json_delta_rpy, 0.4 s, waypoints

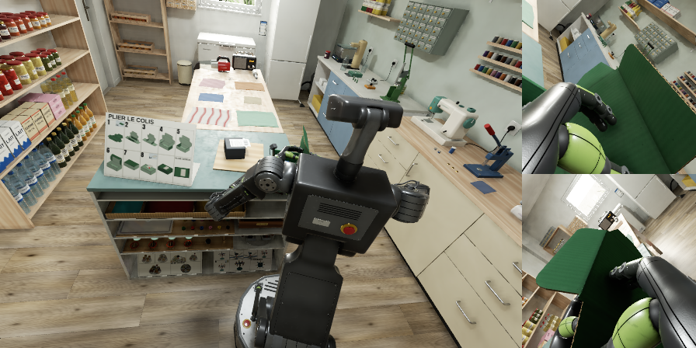R 418 77 1033, 15 99 -1, 99 -15 0, 96, tips 15 -11 123, 22 107 124, 4 108 125, -13 107 122, -28 104 102. L 469 103 1033, 26 -97 0, -97 -26 0, 57, tips 16 1 126, 21 -71 126, 4 -71 126, -17 -142 101, -37 -122 87. Base. Camera -583 192 1701, 77 7 -63, 19 -97 12

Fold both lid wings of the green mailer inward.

{"right": {"position": {"x": -0.6, "y": 2.1, "z": 0.4}, "rotation": {"roll": 0.2, "pitch": 0.0, "yaw": 0.2}, "grip": 0.92, "thumb": {"thumb_x": 0.0, "thumb_y": 4.0, "thumb_z": 1.0}, "index": {"index_x": -0.8, "index_y": -1.2, "index_z": 0.1}, "middle": {"middle_x": 0.0, "middle_y": -5.1, "middle_z": 1.0}, "ring": {"ring_x": 0.0, "ring_y": -0.7, "ring_z": -0.1}, "little": {"little_x": -0.3, "little_y": -0.4, "little_z": 0.4}}, "left": {"position": {"x": 0.4, "y": -0.9, "z": 0.5}, "rotation": {"roll": -0.2, "pitch": 0.0, "yaw": 0.3}, "grip": 0.71, "thumb": {"thumb_x": 0.1, "thumb_y": 13.6, "thumb_z": -4.8}, "index": {"index_x": 0.0, "index_y": 0.1, "index_z": 0.0}, "middle": {"middle_x": 0.0, "middle_y": 0.1, "middle_z": 0.0}, "ring": {"ring_x": -0.2, "ring_y": 0.6, "ring_z": 0.7}, "little": {"little_x": 0.2, "little_y": 0.5, "little_z": 0.0}}, "base": {"forward": -0.3, "left": 0.1, "turn_left": 0.0}}
